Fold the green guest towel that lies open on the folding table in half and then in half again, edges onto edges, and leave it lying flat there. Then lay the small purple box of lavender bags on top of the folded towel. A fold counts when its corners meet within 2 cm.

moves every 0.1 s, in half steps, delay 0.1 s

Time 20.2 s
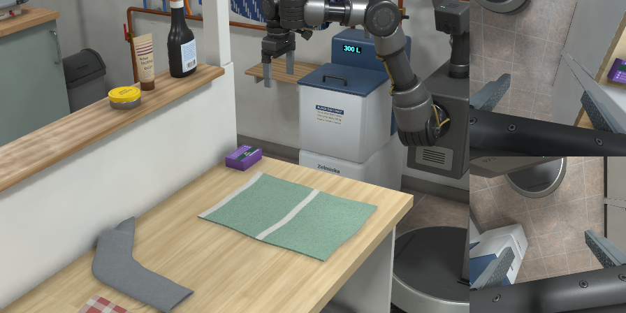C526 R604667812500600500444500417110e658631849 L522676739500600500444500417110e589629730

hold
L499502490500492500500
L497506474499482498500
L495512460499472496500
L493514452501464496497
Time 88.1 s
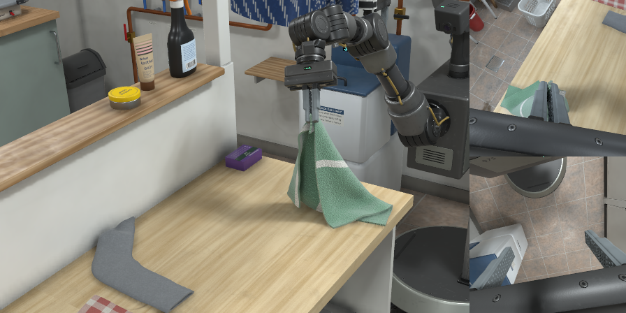C526 R604667812500600500444500417110e658631849 L534657617497578438406520529005e578637711

hold
hold
hold
L502472499490504503500
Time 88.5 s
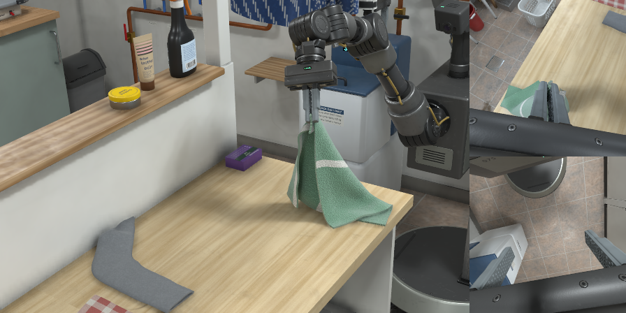C526 R604667812500600500444500417110e658631849 L534657617497578438406520529005e578637711

L504444499479508506500
L504422501470510510500
L504416501466510511500
L496418499466512513500
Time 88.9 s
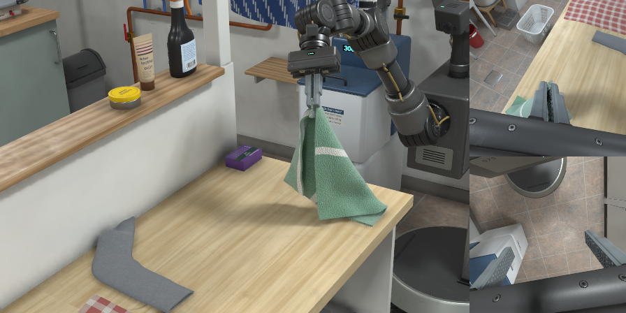C526 R604667812500600500444500417110e658631849 L534645617490567427407520531005e579635717

L487422497469514515500
L478428494469516517500
L469432492470518519500
L459436495472518518500
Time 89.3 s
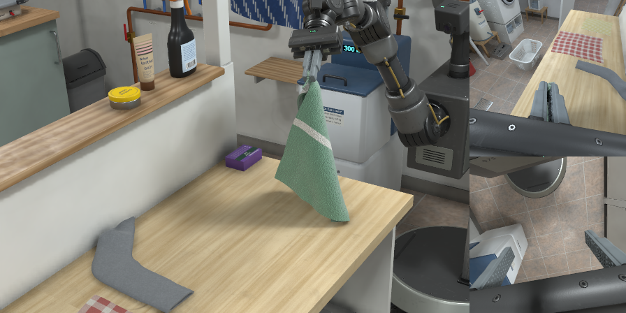C526 R604667812500600500444500417110e658631849 L531629616476547415408518536005e581633723

L453442496474518519500
L436458503481518522500
L424476508489518522500
L412490513495518520500
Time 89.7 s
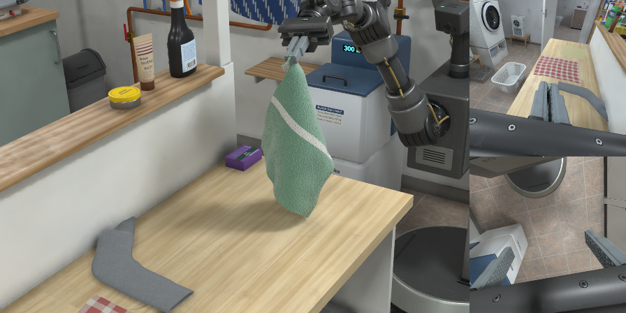C526 R604667812500600500444500417110e658631849 L518618616458528414412510546005e581633722

L413496515496516518500
L425500514498514515500
L439498512499512513500
L465498508
